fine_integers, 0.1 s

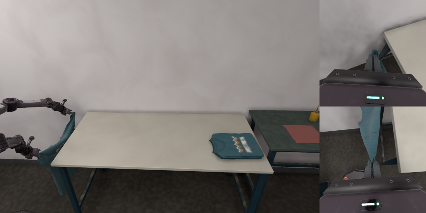R 360 202 47, 16 48 -86, 95 -32 0, 3. L 550 770 46, 46 48 -74, 72 -69 0, 3. Base. Camera 970 -1162 1123, 21 84 -50, 97 -25 -3
36023,20218,4664,-22474,-16221,-6061,340,54954,76972,4560,-24804,-10558,-9520,306,0,0,0

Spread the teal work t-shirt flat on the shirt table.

36007,20208,4657,-22481,-16202,-6065,32,54933,76988,4554,-24799,-10554,-9524,31,2,-3,-1
